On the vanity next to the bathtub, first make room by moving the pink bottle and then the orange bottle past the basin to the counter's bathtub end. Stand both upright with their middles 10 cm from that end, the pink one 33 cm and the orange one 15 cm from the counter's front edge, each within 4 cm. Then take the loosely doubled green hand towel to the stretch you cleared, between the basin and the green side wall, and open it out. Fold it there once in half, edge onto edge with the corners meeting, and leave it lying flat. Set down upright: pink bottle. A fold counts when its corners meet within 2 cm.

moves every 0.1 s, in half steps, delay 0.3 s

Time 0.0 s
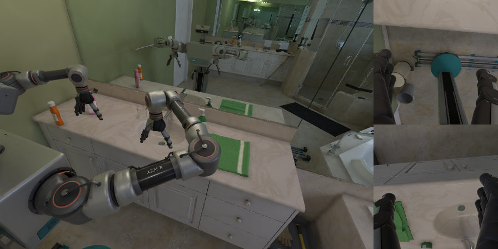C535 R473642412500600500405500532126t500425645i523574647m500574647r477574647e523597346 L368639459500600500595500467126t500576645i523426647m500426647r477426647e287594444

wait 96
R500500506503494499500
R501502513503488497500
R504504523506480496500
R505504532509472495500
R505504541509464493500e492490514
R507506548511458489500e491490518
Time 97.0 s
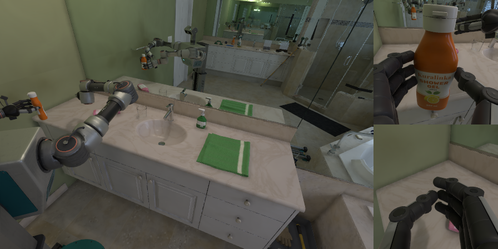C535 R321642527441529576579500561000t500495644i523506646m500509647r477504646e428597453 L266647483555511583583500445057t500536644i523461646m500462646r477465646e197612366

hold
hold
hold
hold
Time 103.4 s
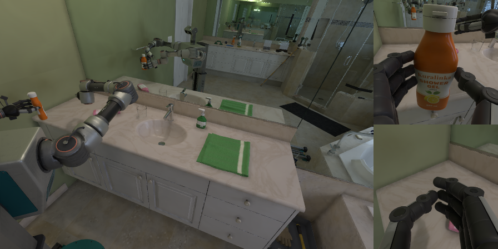C535 R321642527441529576579500561000t500495645i523506646m500509647r477504646e428597453 L266647483555511583583500445057t500536644i523461646m500462646r477465646e197612366

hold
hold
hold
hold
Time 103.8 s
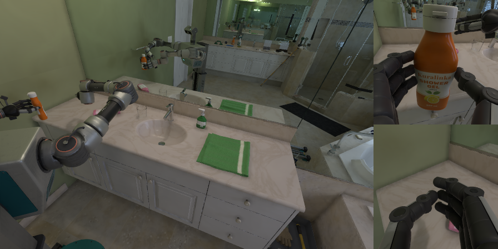C535 R321642527441529576579500561000t500495645i523506646m500509647r477504646e428597453 L266647483555511583583500445057t500536644i523461646m500462646r477465646e197612366

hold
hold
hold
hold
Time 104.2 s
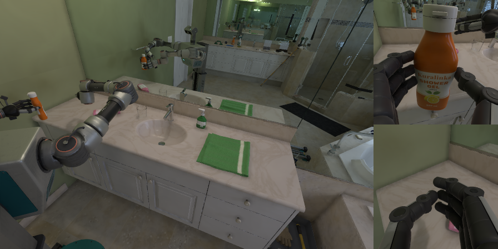C535 R321642527441529576579500561000t500495645i523506646m500509647r477504646e428597453 L266647483555511583583500445057t500536644i523461646m500462646r477465646e197612366

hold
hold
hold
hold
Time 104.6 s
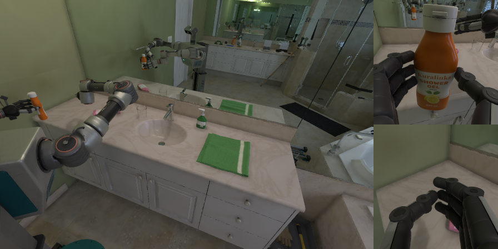C535 R321642527441529576579500561000t500495645i523506646m500509647r477504646e428597453 L266647483555511583583500445057t500536644i523461646m500462646r477465646e197612366

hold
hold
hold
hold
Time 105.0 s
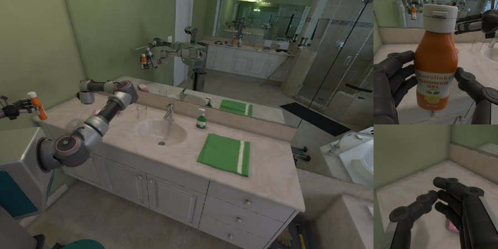C535 R321642527441529576579500561000t500495645i523506646m500509647r477504646e428597453 L266647483555511583583500445057t500536644i523461646m500462646r477465646e197612366

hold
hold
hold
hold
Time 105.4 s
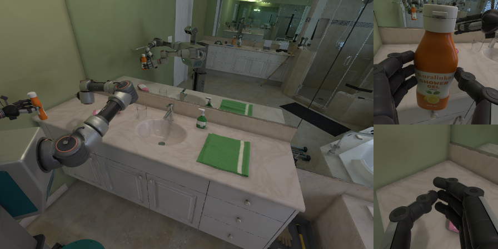C535 R321642527441529576579500561000t500495645i523506646m500509647r477504646e428597453 L266647483555511583583500445057t500536644i523461646m500462646r477465646e197612366

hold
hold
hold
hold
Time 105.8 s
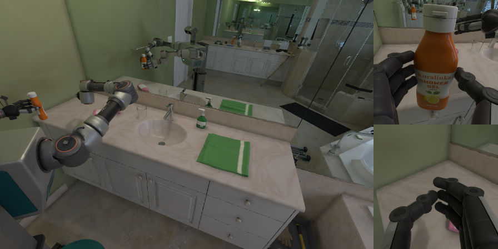C535 R321642527441529576579500561000t500495645i523506646m500509647r477504646e428597453 L266647483555511583583500445057t500536644i523461646m500462646r477465646e197612366

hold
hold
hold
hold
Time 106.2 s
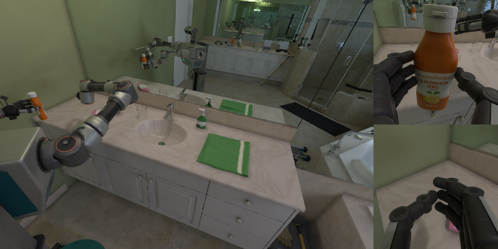C535 R321642527441529576579500561000t500495645i523506646m500509647r477504646e428597453 L266647483555511583583500445057t500536644i523461646m500462646r477465646e197612366

hold
hold
hold
hold
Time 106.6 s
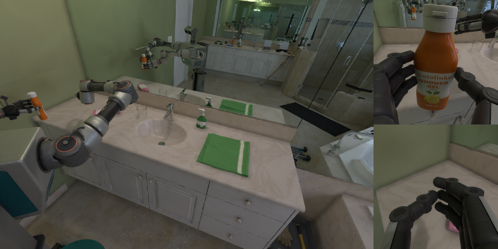C535 R321642527441529576579500561000t500495645i523506646m500509647r477504646e428597453 L266647483555511583583500445057t500536644i523461646m500462646r477465646e197612366

hold
hold
hold
hold
